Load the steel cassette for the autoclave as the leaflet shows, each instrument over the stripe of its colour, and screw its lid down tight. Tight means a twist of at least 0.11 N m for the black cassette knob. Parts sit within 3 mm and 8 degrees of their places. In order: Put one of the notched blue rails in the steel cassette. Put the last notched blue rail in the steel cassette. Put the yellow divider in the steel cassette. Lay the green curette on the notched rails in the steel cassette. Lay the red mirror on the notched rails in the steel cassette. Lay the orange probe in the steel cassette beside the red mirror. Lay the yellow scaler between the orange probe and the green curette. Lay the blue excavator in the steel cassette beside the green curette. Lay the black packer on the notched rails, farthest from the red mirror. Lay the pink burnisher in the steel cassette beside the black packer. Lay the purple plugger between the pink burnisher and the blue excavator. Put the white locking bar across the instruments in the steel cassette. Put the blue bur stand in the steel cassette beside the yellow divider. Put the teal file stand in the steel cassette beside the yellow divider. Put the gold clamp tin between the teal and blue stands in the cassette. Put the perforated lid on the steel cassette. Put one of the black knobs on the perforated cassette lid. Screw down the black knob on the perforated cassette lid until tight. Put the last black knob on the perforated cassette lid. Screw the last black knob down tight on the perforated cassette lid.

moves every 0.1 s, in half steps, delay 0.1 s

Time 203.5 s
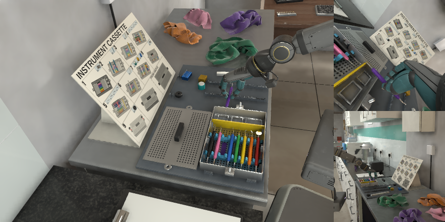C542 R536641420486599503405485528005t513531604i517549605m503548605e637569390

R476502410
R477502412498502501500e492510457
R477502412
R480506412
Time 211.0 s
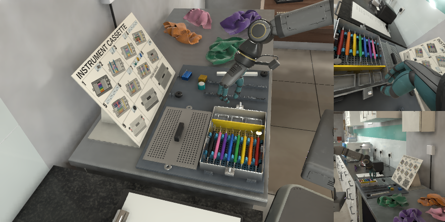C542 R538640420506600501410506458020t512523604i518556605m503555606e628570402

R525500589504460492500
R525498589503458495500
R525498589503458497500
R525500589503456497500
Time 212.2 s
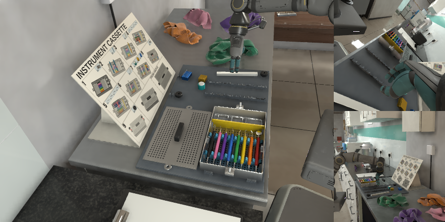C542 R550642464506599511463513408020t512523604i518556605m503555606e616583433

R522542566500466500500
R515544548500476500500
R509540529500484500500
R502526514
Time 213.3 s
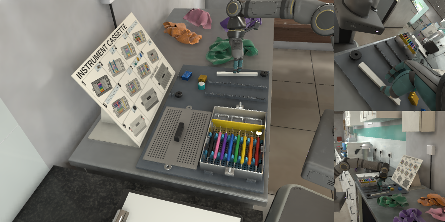C542 R553651475504599512483513402020t512523604i518556605m503555606e611594443

R502500499
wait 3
R500500500
R500502500
R503506500
R503510500
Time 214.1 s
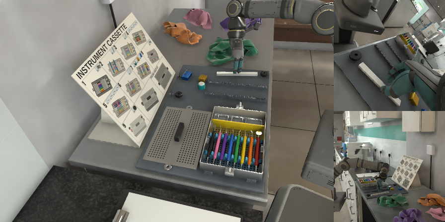C542 R554651475504599512483513402020t512523604i518556605m503555606e612594443

R503510500
R503510500
R503510500
R501512502
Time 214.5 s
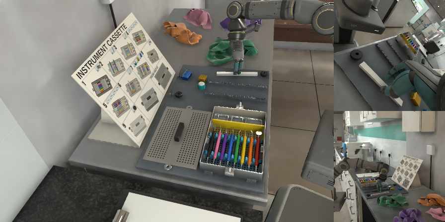C542 R554653475504599512483513402020t512523604i518556605m503555606e612594443

R500512500
R498512501
R500510500
R500510500
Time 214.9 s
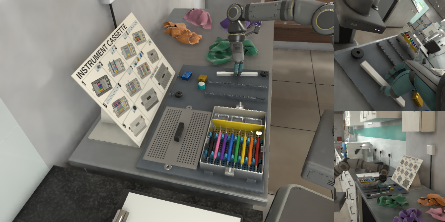C542 R554655475504599512483513402020t512523604i518556605m503555606e612594443

R500510500
hold
R500500500
hold
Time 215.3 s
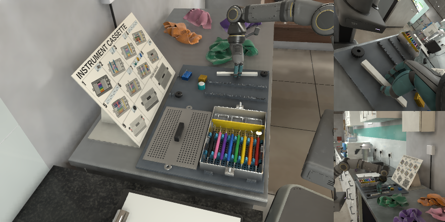C542 R554656475504599512483513402019t512523604i517555605m503555605e612595443

hold
Ri500500501
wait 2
R500500503
R501500504496500501500i501501500
R500500506490500501500
R501502507487500500500
R500502506488500502500
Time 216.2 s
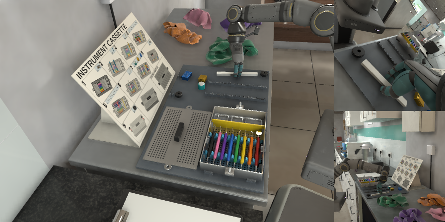C542 R554656476504600509483510402020t512523604i518556606m503555605e612596444

R501500504491500502500i499500500
hold
hold
R500500500t500502501i500496500m500497500
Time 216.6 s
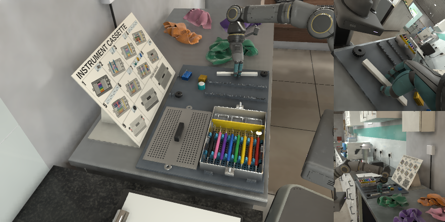C542 R554656476503600504483504402020t512523604i518556606m503555605e611599446

Rt500504500i500494500m500495500
Rt500505500i500493500m500494500
Rt500506500i500493500m500494500
Rt500501500i500493500
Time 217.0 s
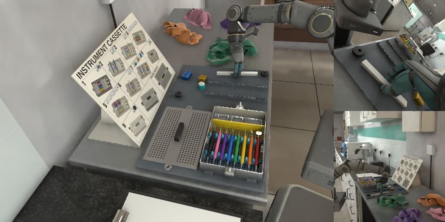C542 R554656476503600504483504402012t512526605i518551606m503551606e611599446

Rt501504499i500496499m500498499
Rt501509497i500494497m500497498
Rt502514495i500492496m501497498
Rt501514495
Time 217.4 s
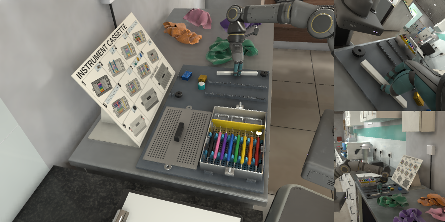C542 R554656476503600504483505402010t513527605i518549606m503550606e611599446

Rt501514496i499491497m500495498
Ri499490497
hold
hold
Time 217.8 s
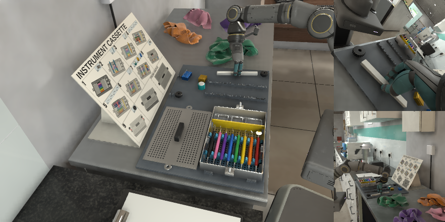C542 R554656476503600504483505402009t513527605i518549606m503550606e611599446

hold
R500496500
R500492500
R500490500
R500486500
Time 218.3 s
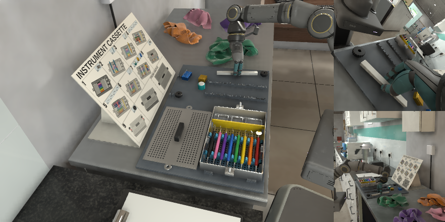C542 R554656476503600504483505402009t512527605i518549606m503549606e611599446

R499476498
R499462493
R495448475
R492440457500502500500
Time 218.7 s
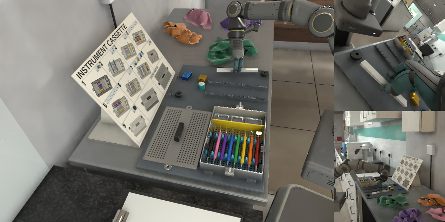C542 R554651475503600504483505402009t512527605i518549606m503549606e611598445

R488442439
R484450432500504500500
R483464425
R482476421499504498500
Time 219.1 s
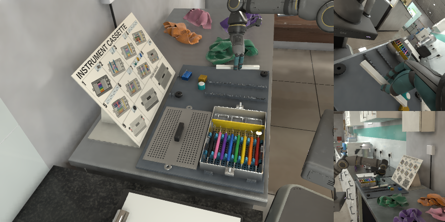C542 R552642465503600505482505402009t512527605i518549606m503549606e613590440

R483482415497504500500
R481486413
R482490411498504501500
R480496409500504500500
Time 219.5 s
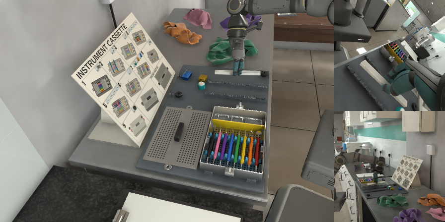C542 R549639451503600504480504402009t512527605i518549606m503549606e615584433

R482500411500504500500
R483500412
R483500412500504500500
R483500412
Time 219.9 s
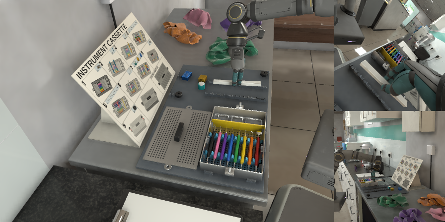C542 R545639436503600504478505403009t512527605i518549606m503549606e617579426

R480500412500504500500
R480500412
R480498412498504501500
R482496411
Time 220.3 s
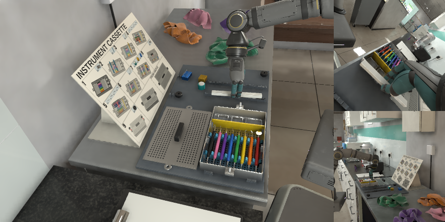C542 R542639420503600505476505403009t512527605i518549606m503549606e617576420

R482496411498504501500
R483500412
R481502413500504500500
R483506415
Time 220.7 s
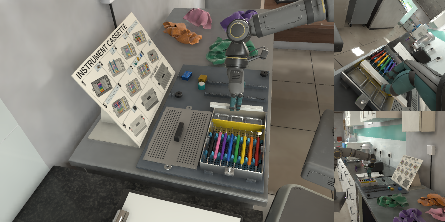C542 R539639405503600504474505404009t512527605i518549606m503549606e618574415

R481510413
R484514414498502501500
R483518415
R484520419498504501500
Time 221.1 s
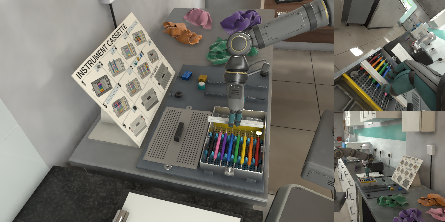C542 R536641390503600504472505404009t512527605i518549606m503549606e616574412

R484520435
R488520452500502500500
R494514474
hold
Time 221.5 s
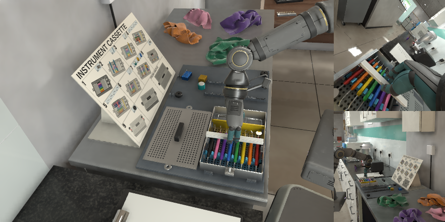C542 R533645379503600504471505404009t512527605i518549606m503549606e613575411

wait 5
R500498503
hold
hold
R500500503
R501502502499502498500
R501504502
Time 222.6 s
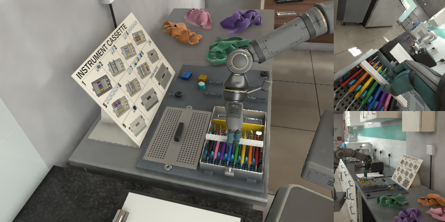C542 R533645378503600504471505404009t512527605i518549606m503549606e612575411

R502504499t502514495i498490496m501495498
R502504499500502500500
hold
hold
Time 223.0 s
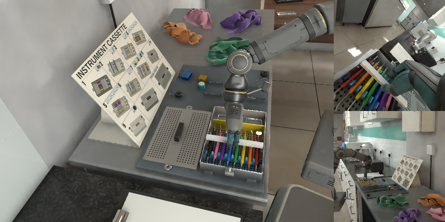C542 R533646378504600503470504405009t512527605i517549606m503549605e612575411

hold
hold
R500500503500498500500
R501500502499496498500
R501502502
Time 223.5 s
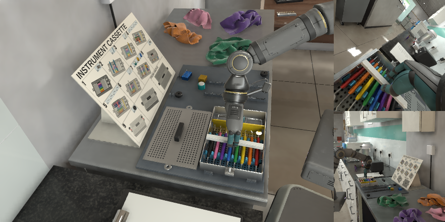C542 R533646378504600504470505405009t513527604i517549606m504549605e612575411

R501502502
R501504502500498500500
R501504502
R500504503
